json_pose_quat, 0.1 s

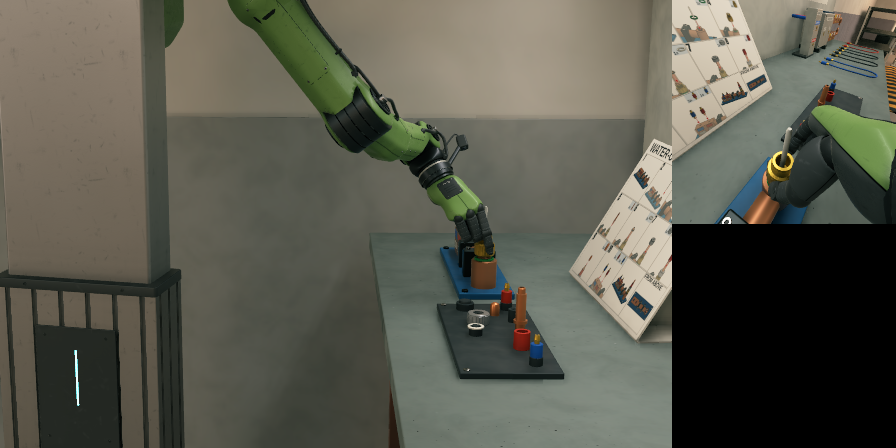R 315 -571 90, 20 -38 -90, -89 -45 -1, 17, tips 15 25 124, 15 70 126, 6 43 65, -10 42 57. Base. Camera -1668 -724 560, 95 21 -22, 21 -98 1
{"arm": {"position": [0.315, -0.571, 0.090], "rotation": [0.112, 0.831, -0.512, 0.187], "gripper": 0.017, "thumb": [0.015, 0.025, 0.124], "index": [0.015, 0.070, 0.126], "middle": [0.006, 0.043, 0.065], "ring": [-0.010, 0.042, 0.057]}, "base": [0.000, 0.000, 0.000]}

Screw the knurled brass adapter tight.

{"arm": {"position": [0.315, -0.572, 0.091], "rotation": [0.156, 0.723, -0.651, 0.170], "gripper": 0.002, "thumb": [0.016, 0.030, 0.123], "index": [0.016, 0.063, 0.124]}}
